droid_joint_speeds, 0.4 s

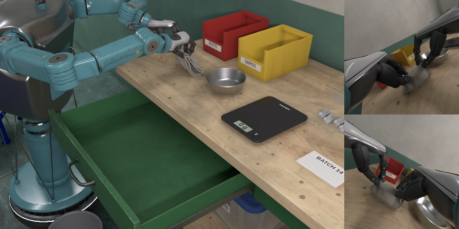R joints 109 33 -86 80 106 -31 2, 682 -32 246, 13 51 -85, 70 56 45, 4, tips 14 38 125, 21 56 127, 4 59 125. L joints 105 21 -81 107 26 -92 100, 643 31 244, 51 -18 -84, -85 -29 -45, 3, tips 18 -36 125, 24 -52 126, 4 -56 124. Torso joints 162. Camera 927 -1336 846, -19 82 -55, 98 20 -4

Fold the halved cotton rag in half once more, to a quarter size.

[-0.03, 0.45, -0.24, 0.66, -0.28, 0.39, 0.27, 1.00, 0.000, 0.000, 0.000, 0.000, 0.000, 0.000, 0.000, 0.000, 0.000, -0.12, -0.18, -0.20, 0.30, -0.27, -0.36, 0.30, 1.00, 0.000, 0.000, 0.000, 0.000, 0.000, 0.000, 0.000, 0.000, 0.000, -0.003]
